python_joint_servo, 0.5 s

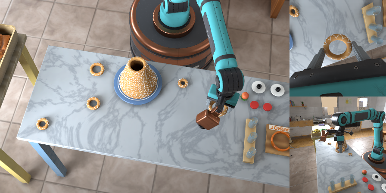R joints -28 23 70 0 88 32, 791 383 206, 0 0 -100, 7 100 0, 76. Camera 1485 315 1620, -41 -15 -90, -33 94 -1
arm.servo_j([-0.484, 0.396, 1.213, -0.004, 1.529, 0.554])
arm.gripper.move(0.076)

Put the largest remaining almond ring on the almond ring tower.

arm.servo_j([-0.364, 0.263, 1.372, -0.004, 1.505, 0.436])
arm.gripper.move(0.074)
